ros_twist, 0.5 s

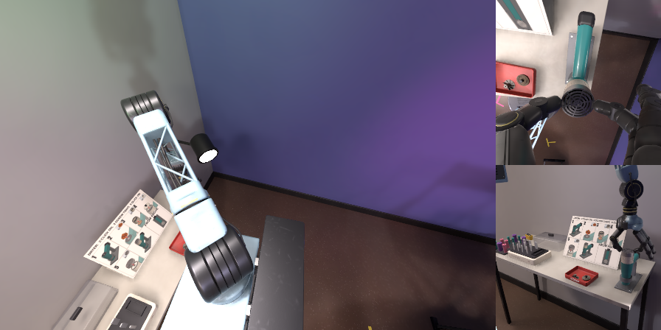R 487 -485 207, 0 -3 -100, 0 -100 3, 52, tips 0 -41 165, 30 108 170, 0 35 163, -30 108 170. Camera -43 125 1234, 15 -67 -73, -98 -21 0

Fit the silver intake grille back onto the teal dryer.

twist: {linear: {x: -0.002, y: 0.002, z: 0.066}, angular: {x: 0.02, y: 0.00, z: 0.00}}
gripper: {position: 0.056}
thumb: {thumb_x: 0.000, thumb_y: -0.008, thumb_z: 0.008}
index: {index_x: 0.000, index_y: -0.003, index_z: 0.001}
middle: {middle_x: 0.000, middle_y: 0.011, middle_z: 0.012}
ring: {ring_x: 0.000, ring_y: -0.001, ring_z: 0.000}
